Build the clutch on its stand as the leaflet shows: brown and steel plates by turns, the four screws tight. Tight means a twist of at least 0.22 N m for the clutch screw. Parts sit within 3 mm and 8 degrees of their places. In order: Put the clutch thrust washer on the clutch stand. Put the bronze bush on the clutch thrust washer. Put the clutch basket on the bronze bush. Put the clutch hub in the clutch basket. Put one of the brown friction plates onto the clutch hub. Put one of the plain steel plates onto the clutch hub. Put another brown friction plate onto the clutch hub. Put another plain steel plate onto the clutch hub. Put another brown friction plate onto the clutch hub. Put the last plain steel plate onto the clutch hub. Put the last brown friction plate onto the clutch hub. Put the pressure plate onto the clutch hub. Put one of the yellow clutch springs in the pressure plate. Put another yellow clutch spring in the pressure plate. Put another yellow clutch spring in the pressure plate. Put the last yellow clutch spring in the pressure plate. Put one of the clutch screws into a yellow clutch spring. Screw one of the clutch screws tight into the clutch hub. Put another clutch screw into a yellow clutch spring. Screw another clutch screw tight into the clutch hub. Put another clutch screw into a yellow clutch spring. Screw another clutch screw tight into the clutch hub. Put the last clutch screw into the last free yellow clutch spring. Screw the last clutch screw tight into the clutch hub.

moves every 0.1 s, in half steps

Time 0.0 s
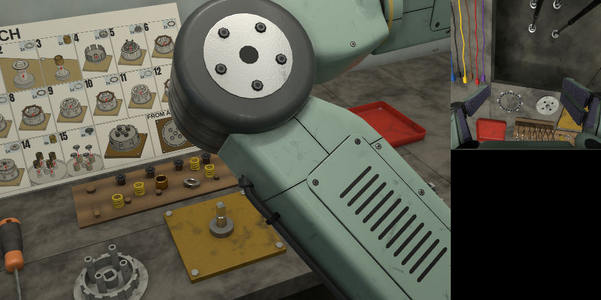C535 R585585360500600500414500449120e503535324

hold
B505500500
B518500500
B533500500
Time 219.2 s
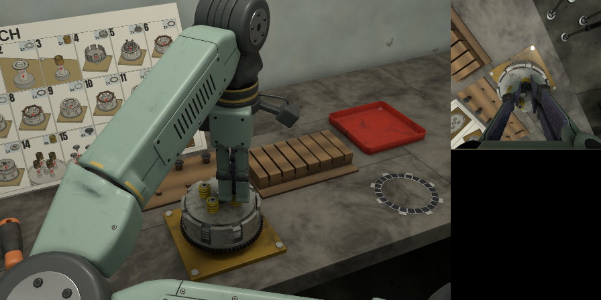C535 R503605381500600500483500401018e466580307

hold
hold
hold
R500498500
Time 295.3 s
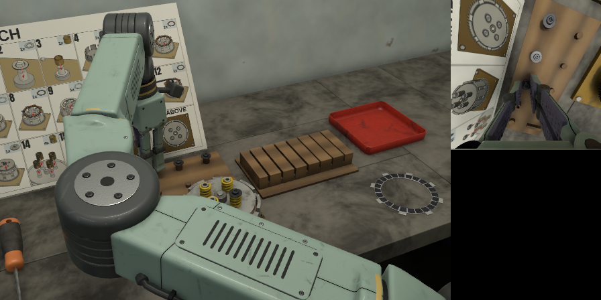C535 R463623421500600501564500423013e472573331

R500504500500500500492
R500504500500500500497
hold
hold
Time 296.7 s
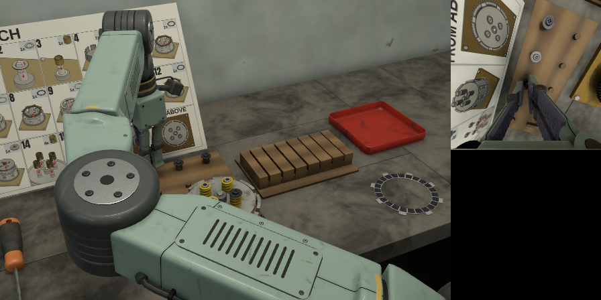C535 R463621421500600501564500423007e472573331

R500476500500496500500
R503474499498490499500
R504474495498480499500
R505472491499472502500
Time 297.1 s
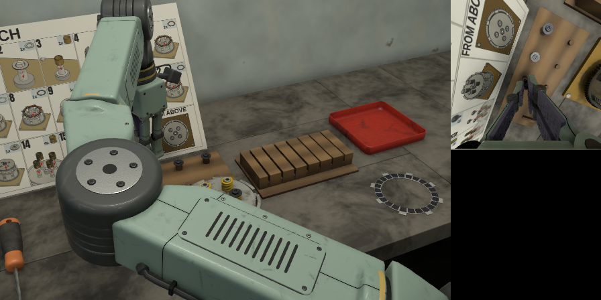C535 R464616420500600500572500431007e473570332

R508472490499466502500
R510474489498464499500
R510478489498462499500
R510478489500462500500
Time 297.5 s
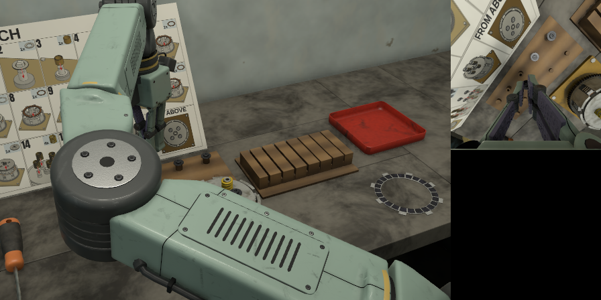C535 R466610418500600499588500453007e473566330

R511480487500462500500
R509484486500462500500
R509486486500462500500
R511484487500464500500
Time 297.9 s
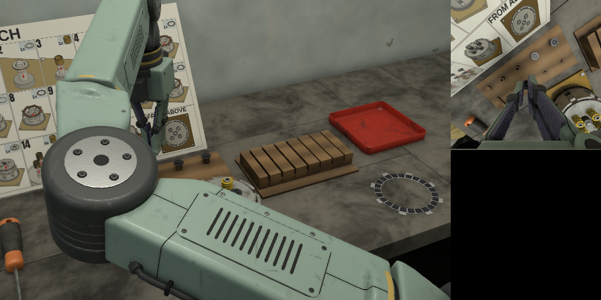C535 R468607415500600500598500479006e473563327

R513482485498464499500
R511484485498462499500
R511486487500462500500
R511486487500462500500
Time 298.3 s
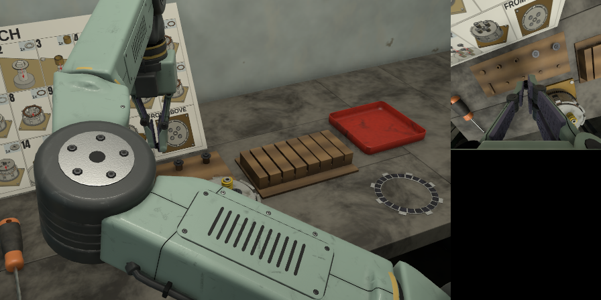C535 R470603412500600499600500507006e473560324

R511484487500462500500
R511484487500462500500
R513484487500464500500
R513484485500462500500e500492487
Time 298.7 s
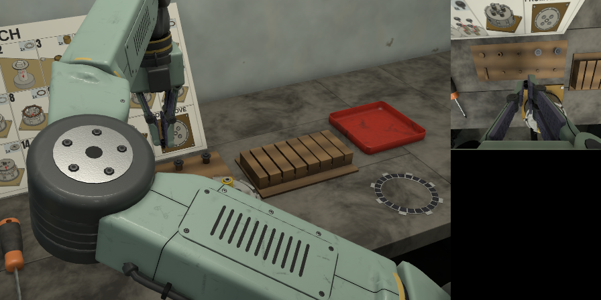C535 R473600409500600499594500535006e473557321

R511488485498462499500
R511490485498462499500
R514492484500462500500
R514494484500464500500
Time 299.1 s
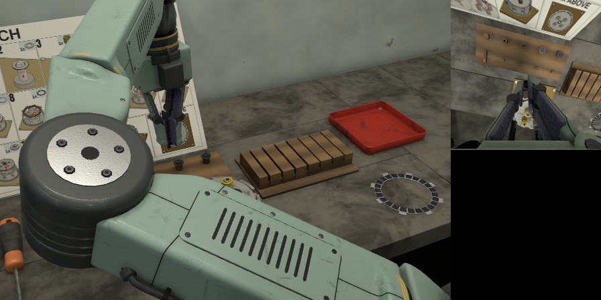C535 R476598406500600499580501560006e473555318

R515498482500462500500
R517500480500462500500
R515500480500462500500
R513498481500464500500
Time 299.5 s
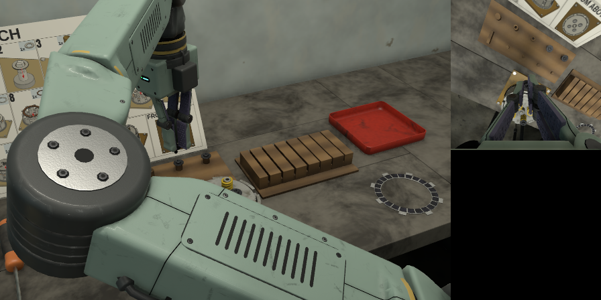C535 R479598401500600499560501580006e473552313

R513500481500464500500
R515500482500462500500
R515500482500462500500
R515500482498462499500
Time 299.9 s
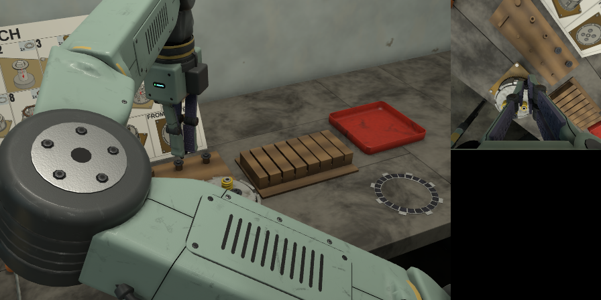C535 R482598397500600499535501594006e474549309

R515500482499462497500e492512487
R515500482500462500500e488520485
R515502480500462500500
R517500480500462500500
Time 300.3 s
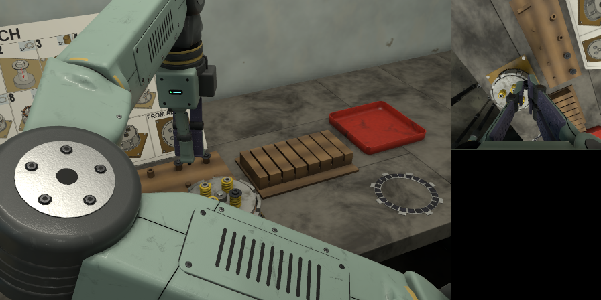C535 R485598393500600499508501600006e473550306

R515498480500464500500
R515500480500462500500e499500483
R515500480500462500500e494516487
R515500482498464499500
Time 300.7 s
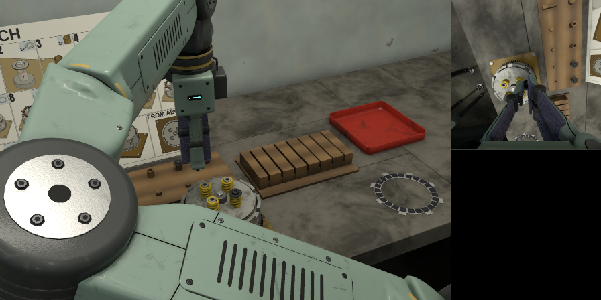C535 R488598389500600500480500598006e473550302

R511502485498470499500
R511506487500476500500
R508510490500486500500
R504512493
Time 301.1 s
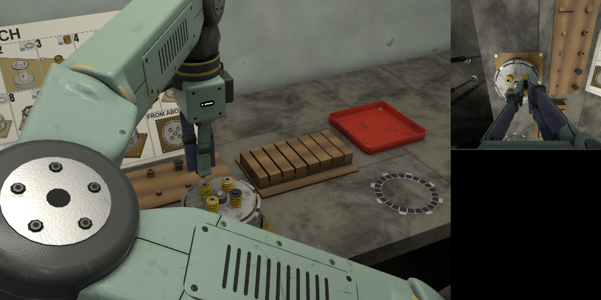C535 R490599386500600499465501594006e473549299

R504510495
R503508497
hold
hold
hold
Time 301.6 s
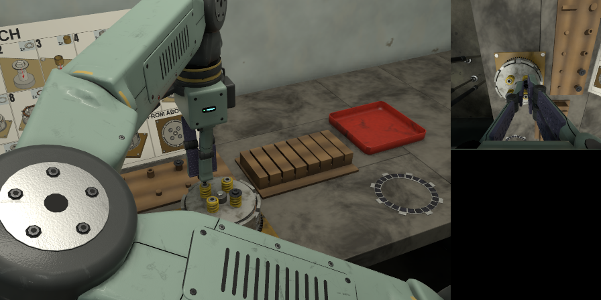C535 R491600386500600499465501594006e473549298

R500502500500498500500
R500504500
R501506498502500501500e495510496
R501506498503500499500
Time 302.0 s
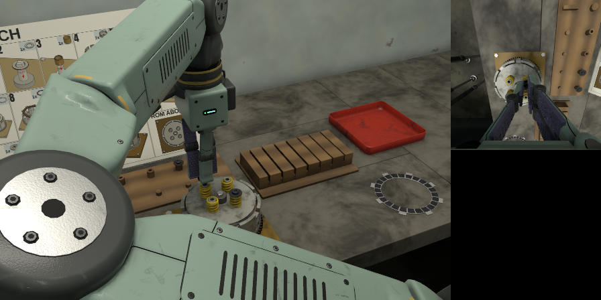C535 R491601386500600500465500594006e473550298

R501504498
hold
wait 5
R499502502
R499504502
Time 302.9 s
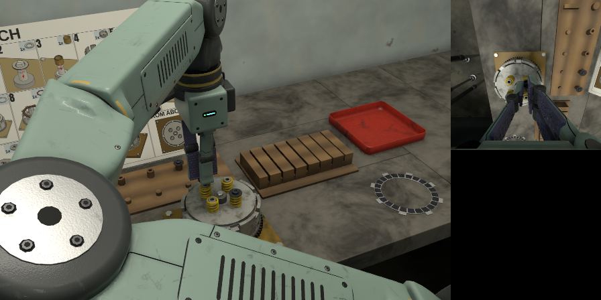C535 R491602386500600500464500593006e472551298

hold
R500502500
R500502500
R500504500
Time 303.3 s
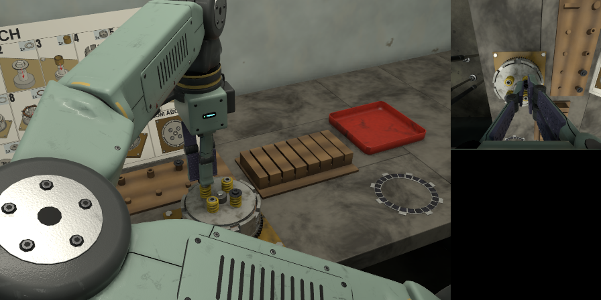C535 R491602386501600500464500593006e472551298

R500504500
hold
R500502500
R500502500
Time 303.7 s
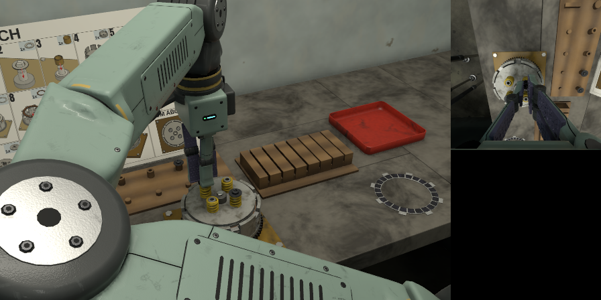C535 R491603386500600500464500593006e472551298

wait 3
R498504499
hold
hold
R500504500500524500500
R500504500500552500500
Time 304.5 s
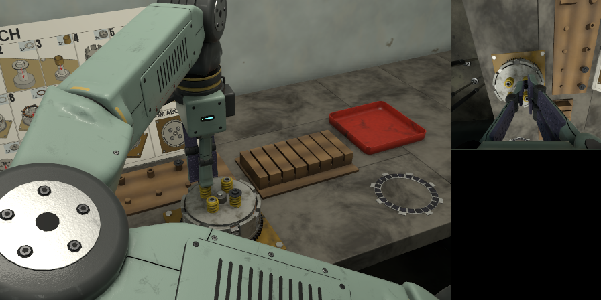C535 R491603386500600500476500597006e472552298

R498504499500578500500
R498502499500596500500
R500502500499606502500
R500502500502608501500
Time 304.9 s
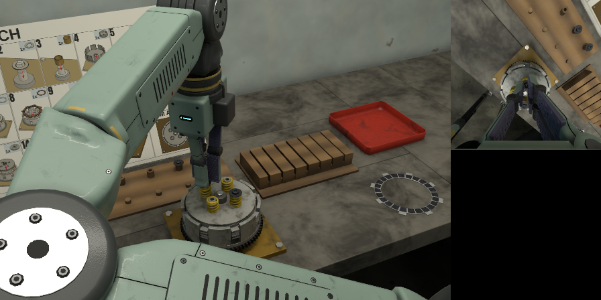C535 R491603386500600500545500589006e469559299

R498504499500608500500e495516503
R498504499500608500500
R500504500499610502500e500500500
R499504502500610500500e502494501
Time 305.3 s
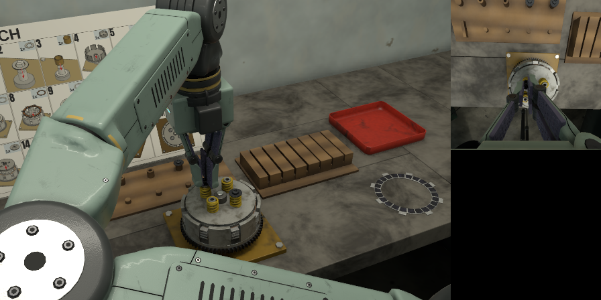C535 R491603386500600501595500530006e469561300

R500504500500608500500e499502502
R500504500500610500500e500498500
R500504500499610502500
R502504501499610502500e502496501
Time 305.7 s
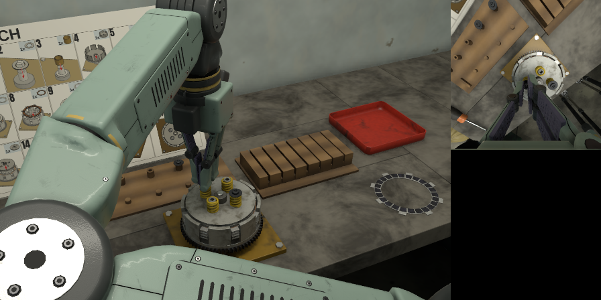C535 R491603386500600501588501452006e468561300

R502504501500608500500e502498501
R502504501500606500500e499508504
R502504501500608500500e499500502
R503504499499610502500
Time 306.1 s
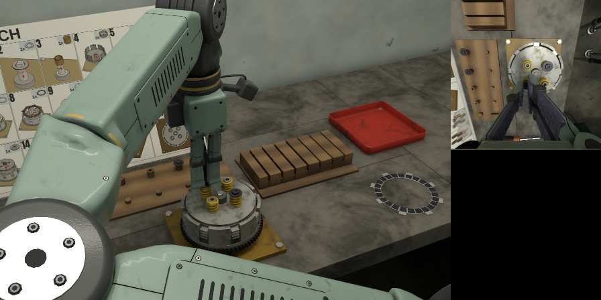C535 R491603386500600501526501404006e469561300

R503504499499608502500e503494499
R501504498498606499500e502498501
R501504498498608499500e501498498
R501504498500610500500e501500498
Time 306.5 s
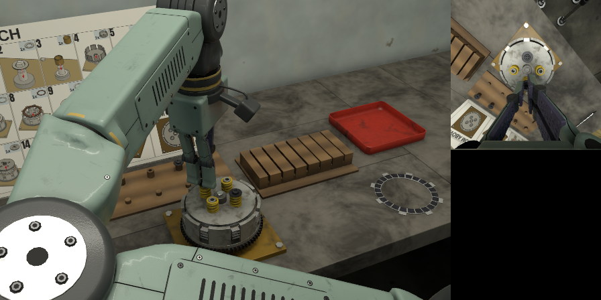C535 R491603386500600501451501413006e469561300

R501504498500608500500e498504499
R501504498499610502500e501496498
R501504498499606502500
R501504498500606500500
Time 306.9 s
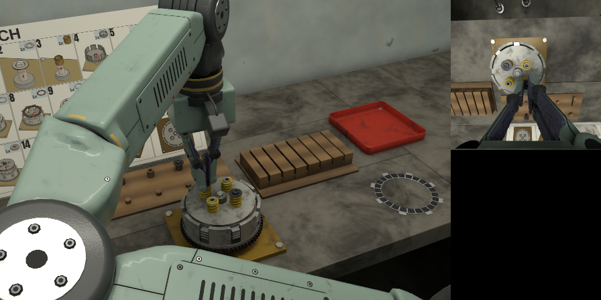C535 R491603386500600501403500475006e469561300

R501504498500588500500e494526506
R501504498500566500500
R501502498500536500500
R500504500498514499500
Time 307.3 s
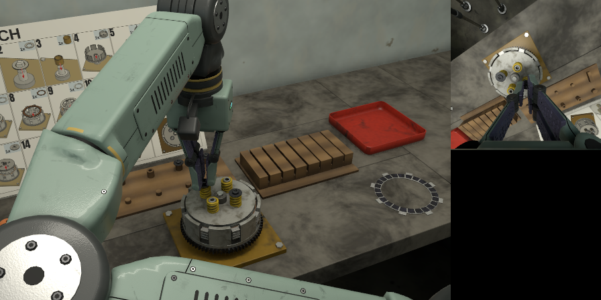C535 R491603386500600501401500516006e467566301

hold
hold
R501502498500500500509
R501500498
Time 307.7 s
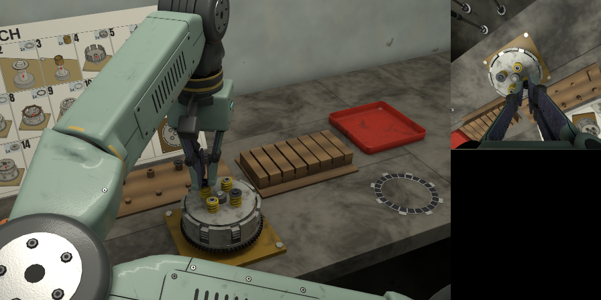C535 R491603386500600501401500517011e467566302

R498498499
R497498501500494500500
R499498502500474500500
R500498500500450500500
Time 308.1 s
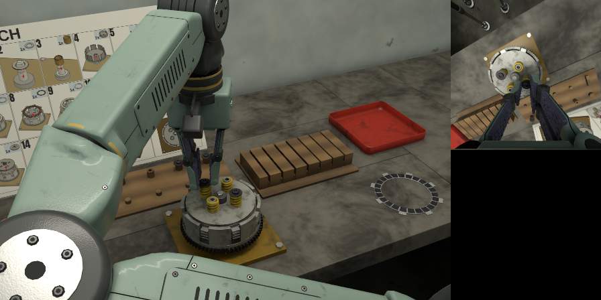C535 R491603386500600500400500503016e468565301

R500500500500424500500
R500500500500404500500
R500498500500396500500
R500500500501392498500e513458487
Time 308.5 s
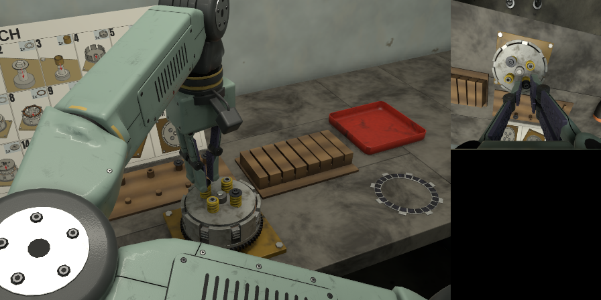C535 R491603386500600500422500437016e469559300

R500500500501392498500
R500500500500392500500
R499500502500394500500e505488497
R497500501501394498500
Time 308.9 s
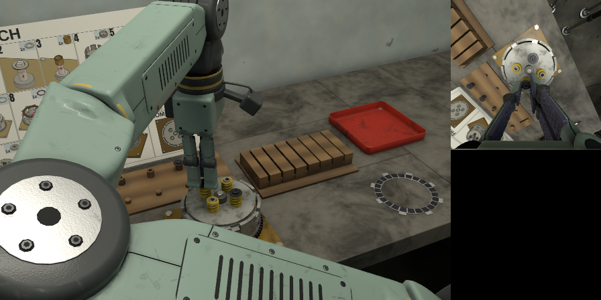C535 R491603386500600500491500400016e472552298

R497500501501392498500e498508499
R500498500500392500500e500502500
R500500500500392500500e496508501
R501500498500392500500e501498498
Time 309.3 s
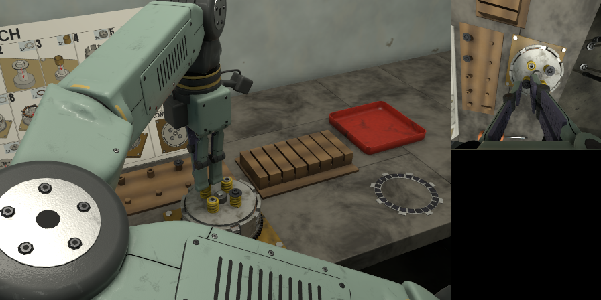C535 R491603386500600500565500424016e472552298

R501500498500392500500e498506499
R500500500500392500500e501498498
R500500500500392500500e497506501
R501500498500390500500
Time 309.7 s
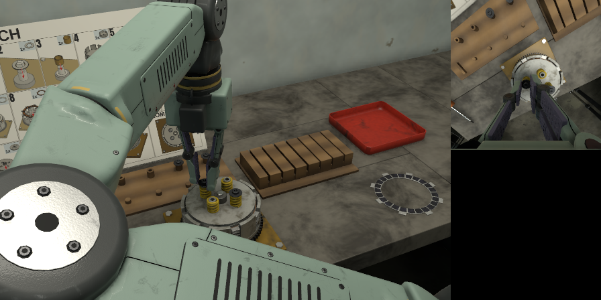C535 R491603386500600500600500494016e472552298

R501500498500392500500e501498498
R499500497500394500500e498502499
R500502500501394498500e498506499
R500500500501394498500e500500500
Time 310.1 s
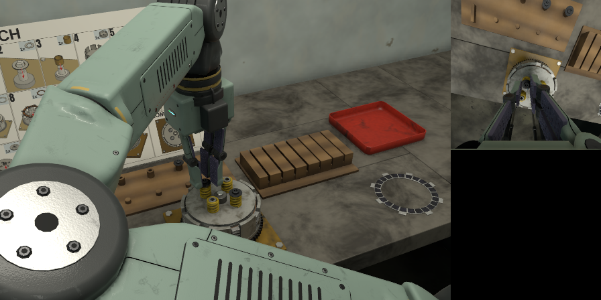C535 R491603386500600500574500567016e472552297

R502498501500392500500e499502502
R502500501500392500500e500498500
R502502501500392500500e499504502
R500500500500394500500e500502500
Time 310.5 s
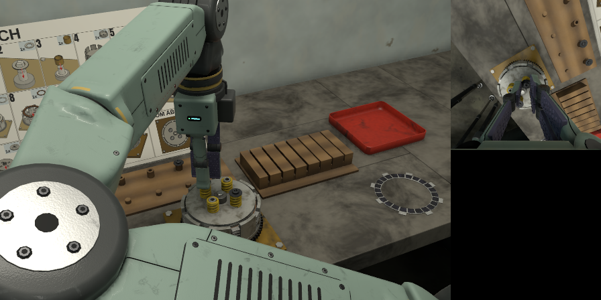C535 R491603386500600500504500600016e472552298

R500500500500414500500
R500500500500432500500e501496498
R500502500501464498500e492516504
R499504502501488498491e490524505
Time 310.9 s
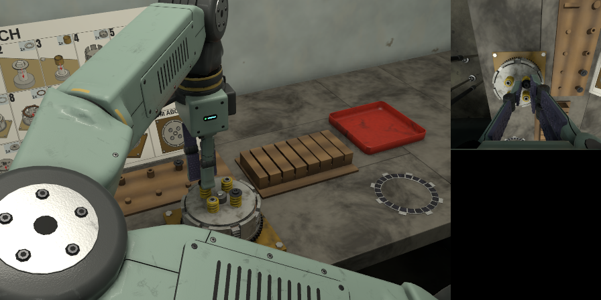C535 R491603386500600501464499593016e471553298

R499506502
R500506500
hold
hold
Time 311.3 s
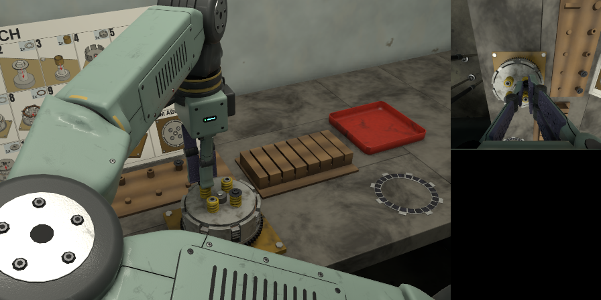C535 R491603386500600501464499593008e471555298

hold
hold
hold
R500504500500526500500
R500504500500554500500
